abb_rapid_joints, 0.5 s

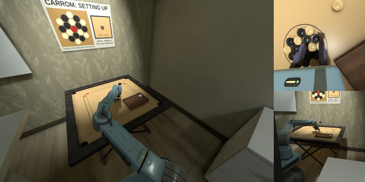R joints -37 79 -82 70 -72 -55 -9, 823 44 550, 65 -16 -74, -24 -97 0, 37. Torso joints 121. Base. Camera 22 152 1127, 77 -30 -56, -36 -93 0
MoveAbsJ [-37.2,79.4,-82.3,69.6,-72.3,-54.6,-9.4], vmax, fine, tool0;
g_MoveTo 37.5;
Set_torso [121.3];
Set_base [0.0,0.0,0.0];

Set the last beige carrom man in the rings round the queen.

MoveAbsJ [-22.1,82.6,-81.4,53.4,-65.8,-50.3,-17.0], vmax, fine, tool0;
Set_base [0.0,0.1,0.0];
